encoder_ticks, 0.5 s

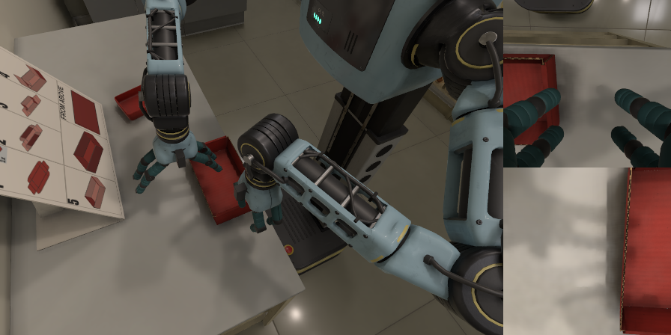R joints 81 12 -97 85 75 -77 -103, 476 19 99, 11 2 -99, -99 3 -11, 112, tips 18 -86 119, 19 87 118, -19 87 118, -19 -87 119. L joints 44 54 -63 130 60 -96 -23, 358 173 101, 4 0 -100, 0 100 0, 44, tips 19 30 131, 19 -30 131, -19 -29 131, -19 30 131. Torso joints 794. Base. Camera 483 385 633, -26 -49 -83, -90 43 3
2969,2184,941,3016,2906,1167,877,112,18,-86,119,19,87,118,-19,87,118,-19,-87,119,2548,2664,1332,3523,2734,961,1792,44,19,30,131,19,-30,131,-19,-29,131,-19,30,131,794,0,0,2048

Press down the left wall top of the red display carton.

2931,2244,899,3185,2896,1163,953,112,18,-86,118,19,87,118,-19,87,119,-19,-87,118,2534,2873,1427,3524,2893,1024,1642,112,19,66,131,19,-65,131,-19,-66,131,-19,65,131,794,0,0,2048
